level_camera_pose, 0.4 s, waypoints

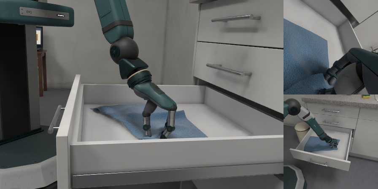R 57 249 593, -3 99 -12, 88 -3 -47, 19, tips 14 19 124, 21 54 126, 4 52 126. Camera 738, 1 23 97, 100 -5 0
R514562398497599488588497453019t500500500i500500500m500500500

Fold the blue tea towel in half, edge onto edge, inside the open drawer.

R514563398497599488588497453002t501513498i500490497m500495498
